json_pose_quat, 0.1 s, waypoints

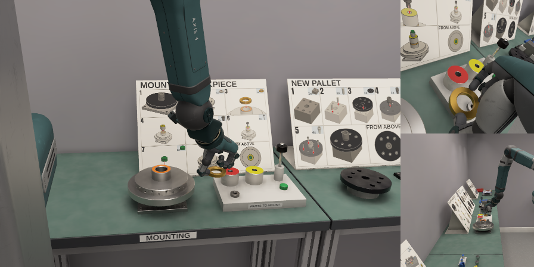R 416 -433 87, 24 8 -97, 32 -95 0, 28, tips 16 17 108, 17 76 108, 6 45 63. Camera -328 -173 483, 90 -26 -35, -27 -96 3
{"arm": {"position": [0.416, -0.433, 0.087], "rotation": [0.018, -0.979, -0.160, -0.123], "gripper": 0.028, "thumb": [0.016, 0.017, 0.108], "index": [0.017, 0.076, 0.108], "middle": [0.006, 0.045, 0.063]}}

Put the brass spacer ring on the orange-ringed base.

{"arm": {"position": [0.435, -0.380, 0.101], "rotation": [0.024, -0.971, -0.203, -0.122], "gripper": 0.013, "thumb": [0.017, 0.028, 0.104], "index": [0.018, 0.064, 0.104], "middle": [0.006, 0.045, 0.064]}}
